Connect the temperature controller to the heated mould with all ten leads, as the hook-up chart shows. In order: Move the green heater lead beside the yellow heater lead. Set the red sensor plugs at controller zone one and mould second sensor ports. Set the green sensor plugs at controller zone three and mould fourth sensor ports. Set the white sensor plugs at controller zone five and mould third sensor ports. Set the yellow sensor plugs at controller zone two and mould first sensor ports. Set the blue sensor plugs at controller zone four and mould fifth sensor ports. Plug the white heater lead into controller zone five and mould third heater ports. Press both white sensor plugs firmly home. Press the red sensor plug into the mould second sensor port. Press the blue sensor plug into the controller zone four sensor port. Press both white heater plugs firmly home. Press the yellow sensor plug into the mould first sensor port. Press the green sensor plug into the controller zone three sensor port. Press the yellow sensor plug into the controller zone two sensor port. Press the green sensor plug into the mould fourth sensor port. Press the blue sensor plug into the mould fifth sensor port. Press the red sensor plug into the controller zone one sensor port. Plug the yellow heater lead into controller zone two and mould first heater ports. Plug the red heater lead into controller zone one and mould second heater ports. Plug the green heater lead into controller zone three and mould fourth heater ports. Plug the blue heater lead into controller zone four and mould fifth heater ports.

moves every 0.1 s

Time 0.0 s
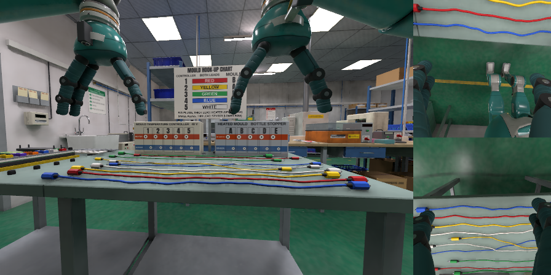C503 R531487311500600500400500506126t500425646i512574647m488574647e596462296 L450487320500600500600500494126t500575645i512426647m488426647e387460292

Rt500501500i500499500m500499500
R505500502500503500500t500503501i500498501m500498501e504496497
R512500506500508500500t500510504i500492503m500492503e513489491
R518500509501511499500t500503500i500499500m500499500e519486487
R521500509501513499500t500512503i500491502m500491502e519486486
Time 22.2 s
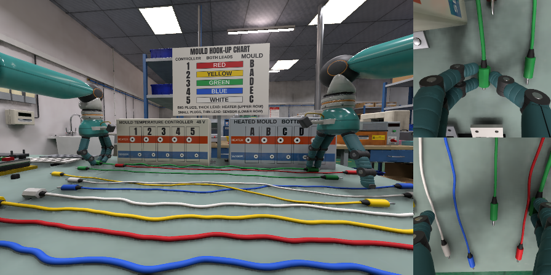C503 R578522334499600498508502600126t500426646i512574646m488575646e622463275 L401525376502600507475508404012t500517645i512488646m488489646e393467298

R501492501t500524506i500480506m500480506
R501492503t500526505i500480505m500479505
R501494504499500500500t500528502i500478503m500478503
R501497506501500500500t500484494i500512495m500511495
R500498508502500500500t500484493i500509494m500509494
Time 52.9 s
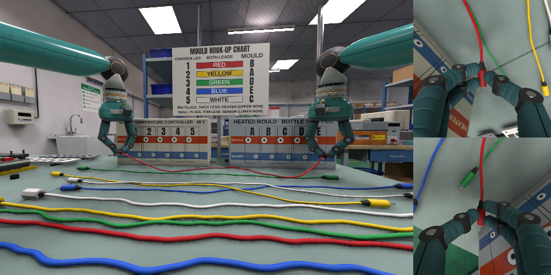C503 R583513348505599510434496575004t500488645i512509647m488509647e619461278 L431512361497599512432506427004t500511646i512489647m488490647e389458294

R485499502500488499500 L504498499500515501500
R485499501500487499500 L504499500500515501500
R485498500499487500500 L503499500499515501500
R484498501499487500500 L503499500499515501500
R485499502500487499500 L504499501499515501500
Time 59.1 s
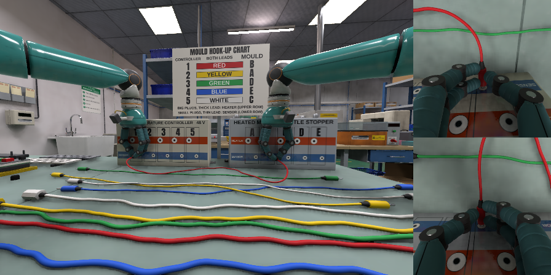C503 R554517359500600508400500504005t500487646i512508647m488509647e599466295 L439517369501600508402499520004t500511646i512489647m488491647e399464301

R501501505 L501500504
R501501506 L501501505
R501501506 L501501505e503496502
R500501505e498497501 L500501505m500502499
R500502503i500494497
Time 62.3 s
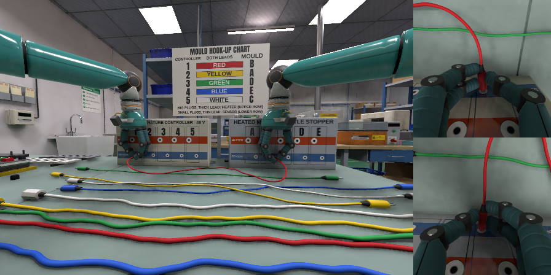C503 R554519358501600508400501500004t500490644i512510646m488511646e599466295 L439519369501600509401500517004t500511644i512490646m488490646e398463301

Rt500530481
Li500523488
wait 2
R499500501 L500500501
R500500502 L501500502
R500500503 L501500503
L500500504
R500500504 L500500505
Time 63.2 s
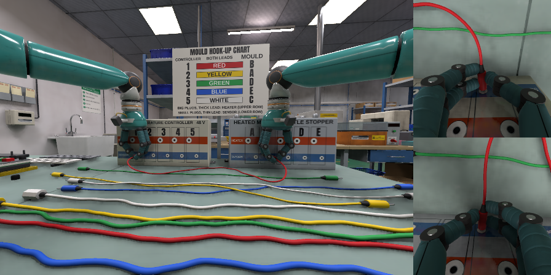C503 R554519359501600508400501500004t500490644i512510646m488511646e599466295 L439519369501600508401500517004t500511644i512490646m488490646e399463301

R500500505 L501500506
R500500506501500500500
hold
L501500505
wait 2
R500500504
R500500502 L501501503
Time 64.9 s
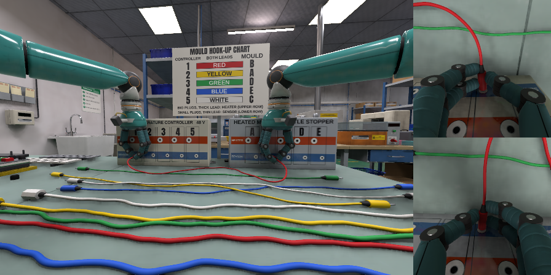C503 R554519358501600509400501500004t500489645i512510646m488511646e600466295 L439519369501600509401500517005t500512644i512489646m488490646e398463301

Rt500511496i500492497m500492497 Lt500490496i500507497m500508497
Rt500509497i500494498m500494498 Lt500492497i500506498m500506498
Rt500508497i500495498m500495498 Lt500493497i500505498m500505498
Rt500507497i500496498m500496498 Lt500494498i500504499m500504499
Rt500506498m500496499 Lt500495498m500503499
Rt500505498i500497499m500497499 Li500503499
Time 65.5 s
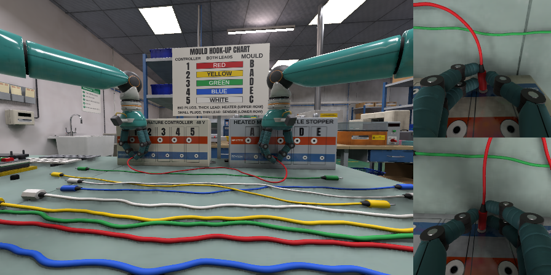C503 R554519358501600509400501500006t500488646i512511646m488512646e600466295 L439519369501600509401500517007t500513645i512488646m488489647e398463301

R499500499 L500501499t500496499m500503499
R499500498 L500501498i500503499
R500500497t500505498 L500501497m500502499
R500500497m500497499 L500501496i500502499
R500500497t500504498i500497499
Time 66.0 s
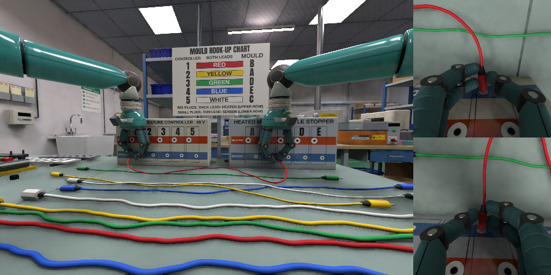C503 R554519358501600509400501500007t500488646i512512647m488512646e600466294 L439519368501600509401500517007t500513646i512489646m488489646e398463300

hold
hold
hold
Rt500504499i500498499m500498499
Rt500500499i500500499m500500499
Rt500497500i500503500m500503500
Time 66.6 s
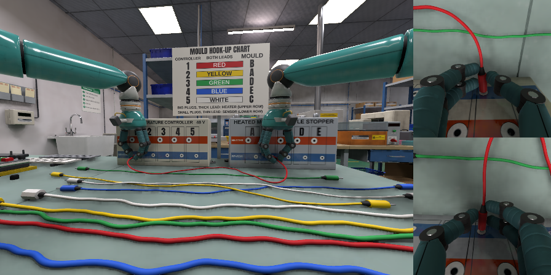C503 R554519357501600509400501500008t500487645i512512646m488513646e600466294 L439519368501600509401500517007t500513646i512489646m488489646e397463300

Rt500496500i500504500
Rt500496500m500503500
Rt500498500
R500499501m500501500
R500499502500501500500
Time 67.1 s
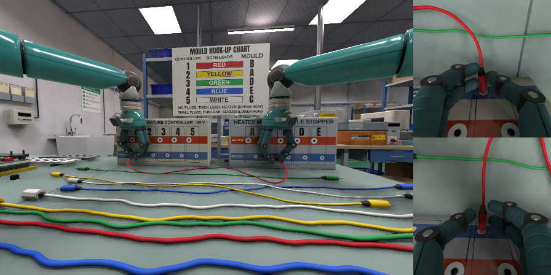C503 R554519357501600509400501500015t500483645i512516647m488516646e600466294 L439519368501600509401500517007t500513646i512489646m488489646e397463300

R500499503500502500500t500505500i500495500m500496500
R500500502
R500500500t500505500i500495500m500496500
Rt500501500i500495500m500496500
Ri500499499m500501500
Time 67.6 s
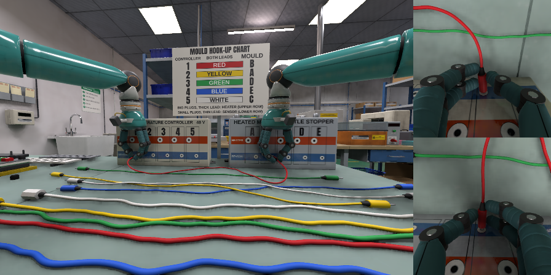C503 R554519358501600509400501502009t500486646i512511647m488512647e600466295 L439519368501600509401500517007t500513646i512489646m488489646e397463300

Rt500507497i500495498m500496498
Rt500513494i500492496m500493497
Rt500516492i500489495m500489495
Rt500515493
Rt500514494
Ri500489496m500490496
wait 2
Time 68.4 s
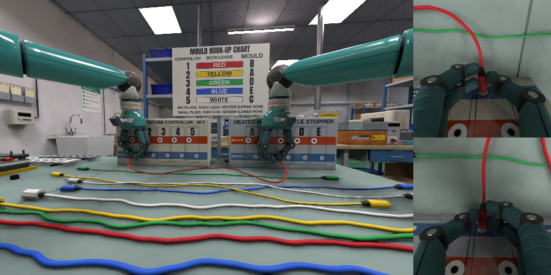C503 R554519358501600509400501502006t500489645i512511646m488511646e600466295 L439519368501600509401500517007t500513646i512489646m488489646e397463300

hold
R500499501
R500499502
R501499503 Li500501500m500501500
R501500503500498500500
R501500503500497500500
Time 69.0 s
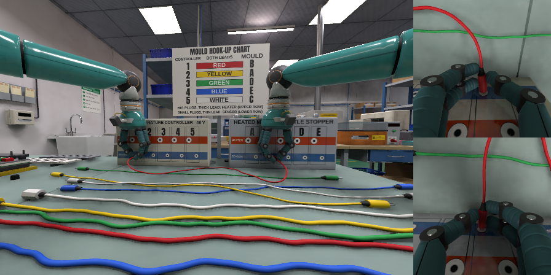C503 R554519359501600508400501500006t500489645i512511647m488511646e599466295 L439519368501600509401500517008t500513646i512488646m488488647e397463300

R500500503500501500500
R499500503501506500500
R499500503501503500500
R500500503501499500500
hold
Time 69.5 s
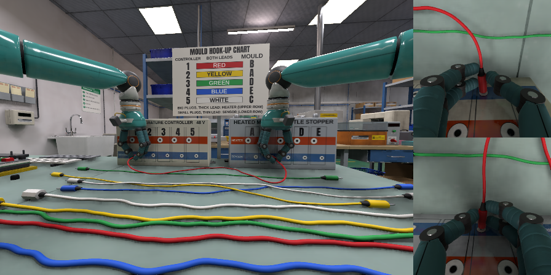C503 R554519359501600508400501502006t500489645i512511647m488511646e599466295 L439519368501600509401500517008t500513646i512488647m488488647e397463300

R500500503500499500500
hold
hold
R501499504501498500500 L500500500
R501499504501495500500
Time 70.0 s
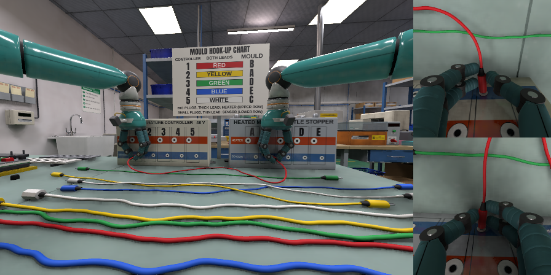C503 R554519359501600508400501499006t500489645i512511647m488511646e599466296 L439519368501600509401500517008t500513646i512488647m488488647e397463300

R501499503501494500500
R502499503501494501500
R501499504501495501500t500513494i500488494
R501499504501496500500
R500499504501497500500
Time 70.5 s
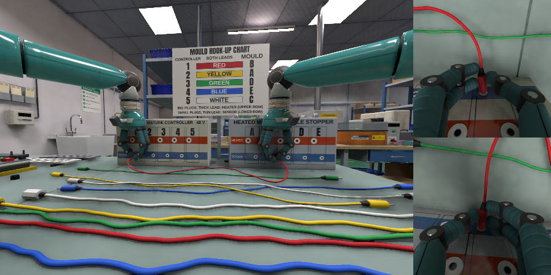C503 R554519359500600508400501490006t500489645i512511646m488511646e599467295 L439519368501600509401500517008t500513646i512488647m488488647e397463300

R500499504
hold
hold
R500499502501503500500t500507497i500493497m500495498 L500500500500499500500t500498499i500501500
R499500501501506500500t500501500i500499500m500499500 L500500500500498500500t500501500i500501500m500501500
R498500502501511500500t500498500i500502500m500501500 L499499503500496500500t500502500i500498500m500498500
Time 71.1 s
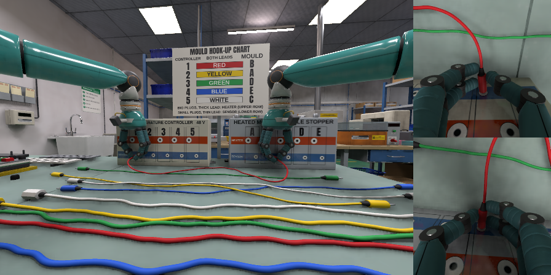C503 R554519359500600509400501494007t500488645i512512646m488512646e599467295 L439519368501600509401500515008t500514646i512488647m488488647e397463300

R498499503501513501500t500497500i500503500m500503500 L499499506500495500500t500503500i500497500m500497500
R499499503501509501500t500497500i500504500m500504500 L499499505t500504500i500495500m500496500
R500500501500504500500m500503500 L500500502500499500500i500496500m500496500
R500500500m500501500
Rt500499500
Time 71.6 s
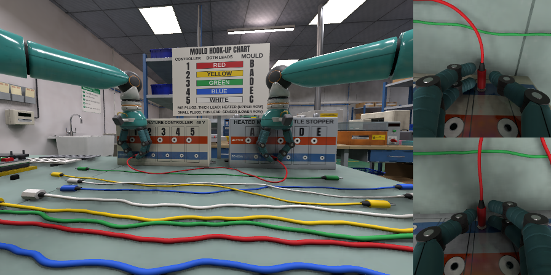C503 R554519360501600509400500507015t500484645i512516647m488515646e599467295 L439519369501600509401500511018t500518646i512484647m488483647e399463301

Rt500504500i500496500m500497501 Lt500495500i500505500m500506500
Rt500505500i500495500m500496501 Lt500494500
Rt500505500i500495500m500496500 Lt500494500i500505500
Rt500499500i500495500m500494500 Lt500494500i500506500m500507500
Rt500503499i500498499m500498499 Lt500497499i500502499m500503499
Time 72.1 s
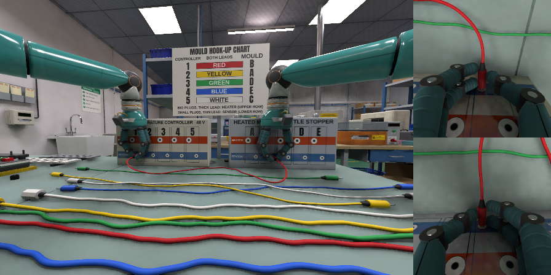C503 R554519360501600509400500507009t500486646i512513647m488512647e599467295 L439519369501600509401500511009t500513646i512487647m488488648e399463301

Lt500497498m500503498
Li500502498
hold
hold
hold
R499499499
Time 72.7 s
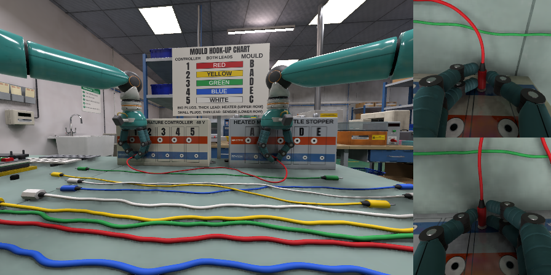C503 R554519360501600509400500507009t500486646i512513647m488512647e599467295 L439519369501600509401500511009t500513646i512487647m488488647e399463301

R499499498 L500499499
R499499497 L500500498
L500500497
R500500498
hold
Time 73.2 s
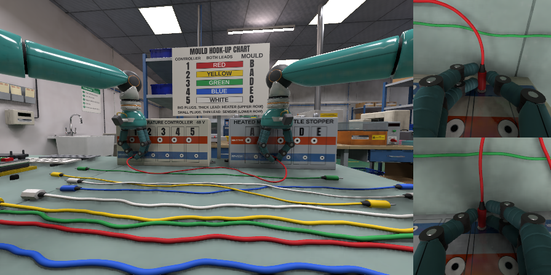C503 R554519359501600509400500507009t500487646i512513646m488512647e599467295 L439519369501600509401500511008t500513646i512488646m488488647e398463300

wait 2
Rt500502499i500499500m500499500 Lt500499500i500501500m500501500
Rt500499500i500501500m500499500 Lt500501500i500499500m500500501
Rt500498500i500502500m500502500 Lt500502500i500498500m500498500
Rt500497500i500503500m500503500 Lt500503500i500497500m500497500
Rt500496500i500504500m500505500 Lt500504500i500496500m500496499
Lm500496500
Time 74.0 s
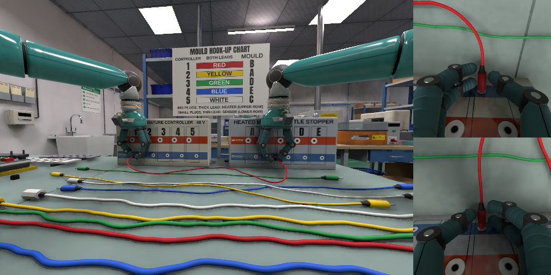C503 R554519359501600509400500507016t500483646i512516646m488516647e599467295 L439519369501600509401500511016t500517646i512485646m488484647e398463301

Rt500497500
Lm500499500
Rt500500499 Li500499500
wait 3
R500495499e501494499 L500496499
R500491498 L501491498
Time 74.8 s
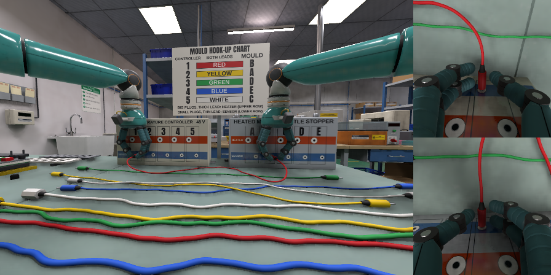C503 R554517358501600509400500507019t500481645i512517647m488518647e599465295 L439517368501600509401500511018t500518646i512483646m488483647e398462300

R500489496 L501489496
R499489494 L500488494500499500500
R499489489500503500500 L499488488500496500500
R498488485500507500500 L499487483500493500500
R499490484500511501500 L498490484499490500500
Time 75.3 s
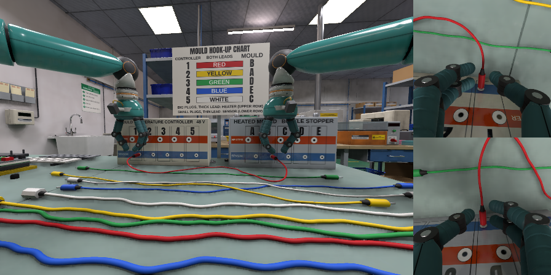C503 R553511353502600509401500514019t500481645i512517647m488518647e602462293 L439511362500600509400500503018t500518646i512483646m488483647e395460298

R500493485500514501500 L497493489499487499500
R503497490499516500500 L495497495499485499500
R504498493499515500500i500501500 L493499499500485500500
R507499495499515501500 L490500500500485500500
R510499496499516501500t500499500m500501500 L487499499499485500500t500501499i500499500m500499499
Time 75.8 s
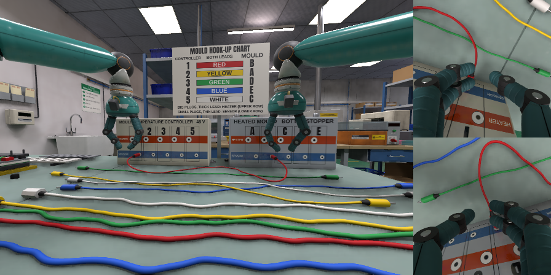C503 R555509348503600508408499539019t500481645i512518647m488518647e605461291 L435509360499600508402500479018t500518646i512483646m488483647e392458296

R511499497499516500500 L484498499499485500500e495496495
R512498497500516500500 L482498500500484500500t500501500m500499500e494495494
R514498496500517500500 L481499501500484500500e494497494
R515499495500517500500e508496493 L481500501499484500500e495499495
R513498496500517501500 L483499501499484500500
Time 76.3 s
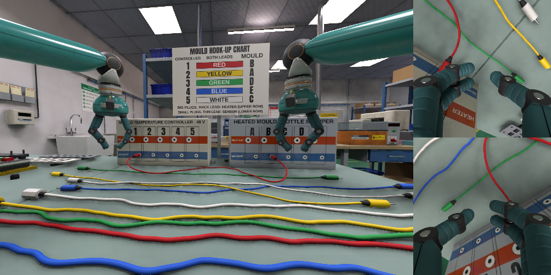C503 R563509346505600507426499568021t500481645i512518647m488518647e609460288 L425509360497600506414500448021t500520646i512482646m488482647e389458293

R512498496500517501500 L484500500500483500500
R511502494499517500500 L484501499500483500500
R510501494499518500500 L485500500500483499500
R509502495499518501500 L486502501500483499500
R510503496500518501500 L485503501500482500500
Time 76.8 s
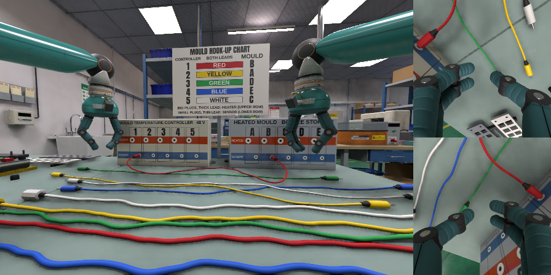C503 R568509343505600504453499588021t500481645i512518647m488518647e612460284 L417510360496600505435501424021t500520646i512482646m488482647e387458291

R511505497500518500500 L485505500499482500500
R510506497499518500500 L486506500499483500500
R510507496499517500500 L486506499500484500500
R510507495500515500500 L487506499500485500500
R509507495500514500500 L489507499500487500500
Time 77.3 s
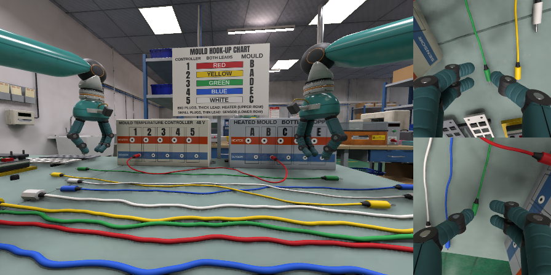C503 R574513341506600502482500598021t500481645i512518647m488518647e616461282 L409513360495600502461500408021t500520646i512482646m488482647e385459289

R508507496500513501500e506498495 L490508500500488500500
R507508497500511501500 L489508500500489500500e498500498
R506507497500509500500 L490507499500491500500e498498498
R506507498500508500500 L491506500500492500500
R506510498499507500500 L492510500499494500500
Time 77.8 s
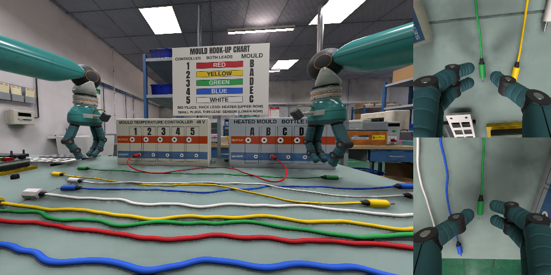C503 R577517340505600500501500600021t500481645i512518647m488518647e618461279 L404517360495600501479500402021t500520646i512482646m488482647e384459288

R505511497500506500500 L493511501500495500500
R504511497500505500500 L495511501500496500500
R503506498 L497507500
L499502500500499500500
hold
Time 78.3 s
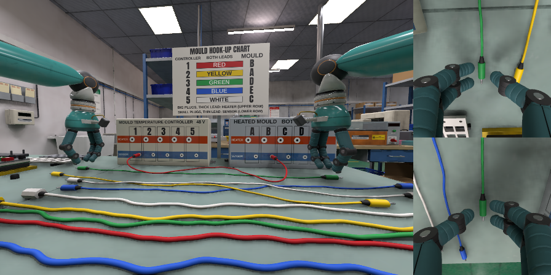C503 R579520338505600500507500600021t500481645i512518647m488518647e619462278 L402520360495600501483500401021t500520646i512482646m488482647e383461288

hold
R500505500500499500500 L500504500
R500510501500498500500 L500508500
R500512502 L500511499
R500510501 L500510500
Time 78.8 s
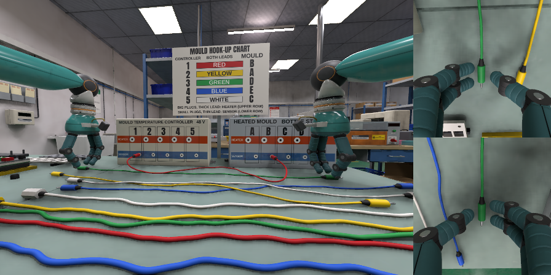C503 R579524339505600500505500600021t500481645i512518647m488518647e619463278 L402524360495600501483500401021t500520646i512482646m488482647e383462288

R499509500 L499509500
R499507500 L500507500
R500505501 L500504500
L500503500
R501503500 L500502500500500499500
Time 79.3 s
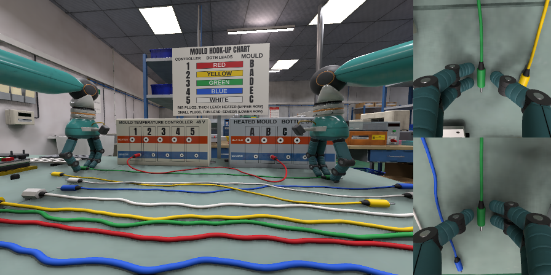C503 R579526339505600500505500600020t500480645i512517646m488518647e619465279 L402526360495600501483500401021t500520646i512482646m488482647e383463289

hold
Ri500502501 L500502501500500500500
hold
Rt500503501i500498501m500495500 Lt500495500i500503501m500505500
Rt500504501i500496501m500494500 Li500504501
Rt500505500 L500502500t500495500i500504500m500505500
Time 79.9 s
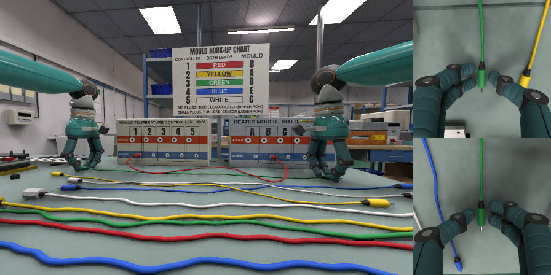C503 R579526339505600500505500600016t500482646i512516647m488514647e619465279 L402526360495600501483500401014t500516646i512484647m488485647e383463289

R501504500499500500500t500506500i500495500m500494500 Lt500495500i500506500m500506500
Rt500506500i500494500m500494500 Lt500495500i500506500m500505500
Rt500506500m500494500 Lt500495500m500506500
Rt500501499i500495500m500499499 Lt500498499i500501499m500502499
R501503500t500507497i500496498m500494497 Lt500489495i500508497m500509496
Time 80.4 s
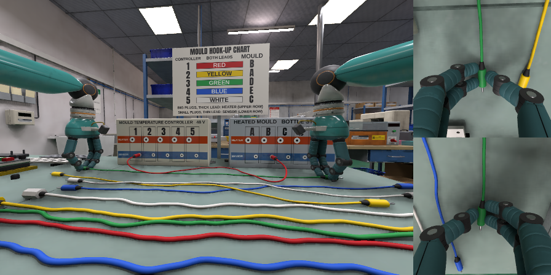C503 R579526339505600500505500600007t500487646i512511647m488510647e619465279 L402526360495600501483500401007t500513646i512488647m488489647e383463288

R501501500t500517492i500488495m500486494 L500500500t500480489i500516493m500516492
R501498499t500526486i500482491m500479490 L500496500t500473484i500521490m500521489
R501493498t500527485i500480490m500478489 L500491500t500475485i500520490
R501490497 L500488498t500480490i500516493m500516493
R499488495t500523487i500482491m500480490 L500487495t500484492i500514494m500515494
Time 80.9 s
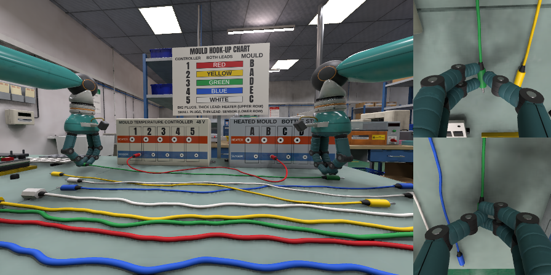C503 R579523338505600499505500600000t500499641i512503643m488502644e620464278 L402522359495600501483500401003t500510644i512489646m488490646e383462288

R498487495t500512493i500490495m500488494 L500488494
R499491497t500512493i500490495m500488494 L500492496t500483492m500515493
R500497499t500513493i500489495m500487494
Rt500514492i500488495m500486493
Rt500515491i500487494m500485493 L500500500
R500500501 Lt500484493i500513495m500513494
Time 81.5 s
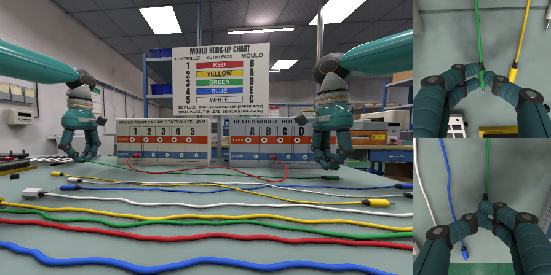C503 R579520337505600499505501600000t500499641i512503644m488502644e620462277 L402519358495600501483500401003t500510645i512489646m488491647e382461286

R500501504t500508495i500494497m500493496 Lt500487494i500511495m500511495
R500502508501500500500t500493501i500506501m500506500 Lt500489495i500509496m500510496
Rt500483504i500515503m500516502 Lt500490495m500509496
R500501502t500483504i500515503m500516502 Lt500491496i500508497m500508497
Ri500511502m500512502 Lt500492497i500507497m500507497
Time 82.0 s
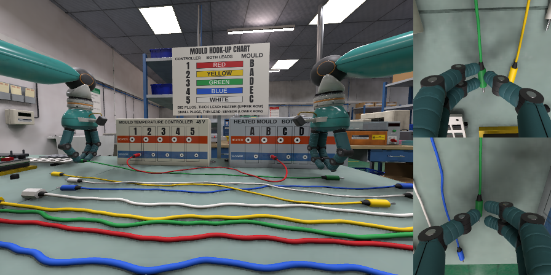C503 R579520339505600500505500600010t500486644i512513646m488513646e619463278 L402519358495600501483500401004t500511645i512489646m488491647e382461286

Lt500492497
Li500506498m500506497
Lt500492497
Rt500499500i500501500m500501500
Rt500492503i500508503m500508503 Lt500493497
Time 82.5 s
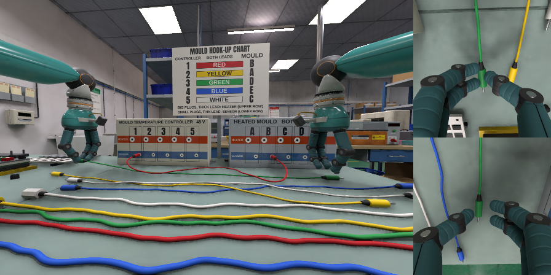C503 R579520339505600500505500600021t500481646i512518647m488518647e619463278 L402519358495600501483500401004t500511645i512489647m488491646e382461286

Rt500475506i500526505m500526505
Rt500458503i500541502m500542502
Rt500454497i500542498m500543498
Ri500533495m500533495
Rt500482495i500519496
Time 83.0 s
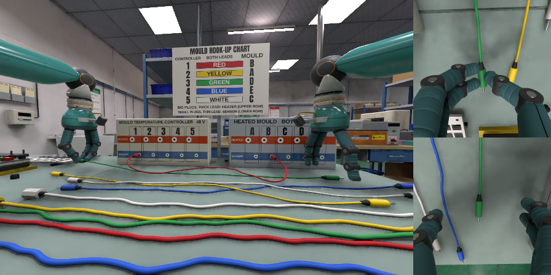C503 R579520339505600500505500600117t500431648i512565649m488566649e619463278 L402519358495600501483500401004t500511645i512489647m488491646e382461286

hold
Rm500503499
R500500500500501500500t500504500i500497500m500497500
R500501498500503499500t500512500i500489500m500489500
R500502495499505499500t500512500m500489500
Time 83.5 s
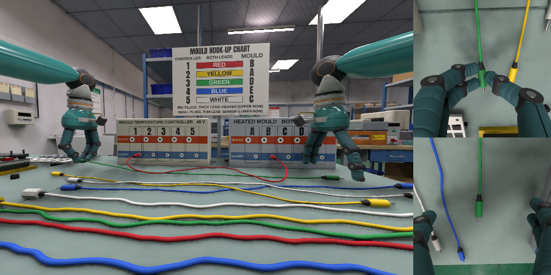C503 R579521339505600500507500600122t500430646i512569648m488569647e619463278 L402519358495600501483500401004t500511645i512489647m488491646e382461286

R501504496t500510499i500490499m500490499 Lm500505498
R502505498t500507499i500490499m500490499
R501504499t500506500i500490500m500489500
Rt500505500i500489500m500488500
Rt500506500i500488499m500488498
